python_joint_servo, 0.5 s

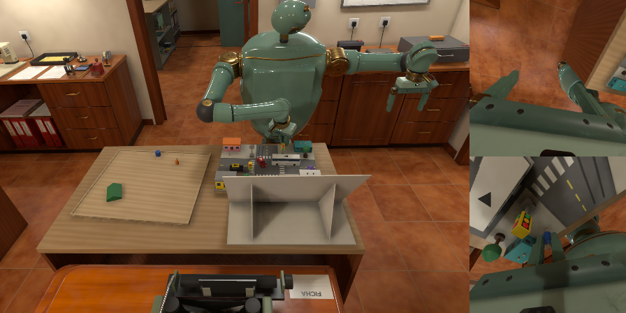R joints 85 20 -94 120 -120 91 -75, 291 3 58, -25 18 -95, -56 -83 -1, 15. L joints -9 87 41 117 159 -148 88, 340 458 243, 0 0 -100, 0 -100 0, 110. Torso joints 311. Base. Camera 1379 -170 812, -79 -4 -61, -2 100 -4
right.servo_j([1.477, 0.354, -1.633, 2.093, -2.087, 1.597, -1.307])
right.gripper.move(0.015)
left.servo_j([-0.157, 1.514, 0.723, 2.050, 2.782, -2.591, 1.538])
left.gripper.move(0.110)
torso.move(0.311)
base.move(0.000, 0.000, 0.000)

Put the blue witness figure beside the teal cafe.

right.servo_j([1.453, 0.351, -1.657, 2.079, -2.111, 1.574, -1.306])
right.gripper.move(0.000)
